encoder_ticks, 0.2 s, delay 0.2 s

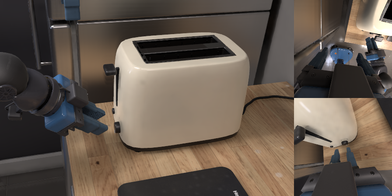R joints -7 17 75 15 -47 11, 691 -102 58, 68 27 -68, -1 -92 -38, 24. L joints -14 50 66 0 -115 14, 665 66 241, 0 0 -100, 0 -100 0, 94. Torso joints 816. Camera 610 -687 489, 25 81 -54, 96 -27 4
1972,2244,2902,2217,1511,2171,24,1885,2613,2794,2048,738,2211,94,816

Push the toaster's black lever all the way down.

1926,2276,3069,2090,1204,2236,9,1885,2614,2790,2048,740,2211,94,816
